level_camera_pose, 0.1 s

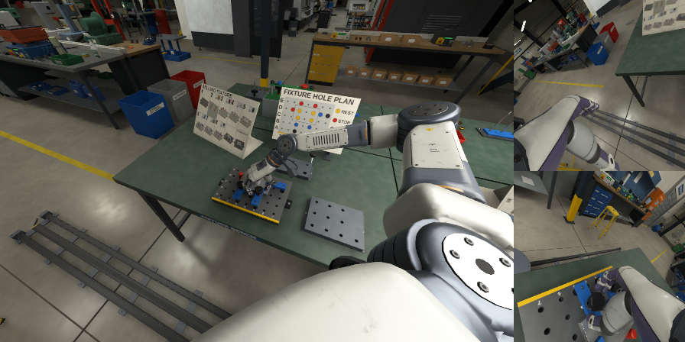R 7 541 411, 1 100 0, -98 1 -20, 45, tips 15 17 124, 24 76 126, 6 76 125, -10 40 66, -21 40 59. L -579 281 24, 0 100 0, 47 0 -88, 96, tips 15 12 123, 21 -106 124, 4 -106 125, -13 -107 122, -28 -104 102. Base. Head -28 47. Camera 1497, 0 73 69, 100 0 0
R502635353501600500402501480045t500500500i500500500m500500500r500500500l500500500 L355570256500600500547500412096t500500500i500500500m500500500r500500500l500500500 B500500500 E500500

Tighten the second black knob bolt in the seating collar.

R501635353501600501421501439045t500499500r500501500l499500499
